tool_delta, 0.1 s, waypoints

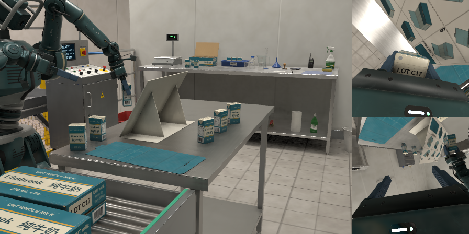R -381 164 1352, 81 41 42, -46 1 89, 110. L -227 282 1746, 33 94 8, 23 0 -97, 63. Base. Camera 471, 0 23 97, 100 0 0

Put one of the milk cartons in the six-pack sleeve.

R500499500500500501500 L499499500500500500496 B505492503
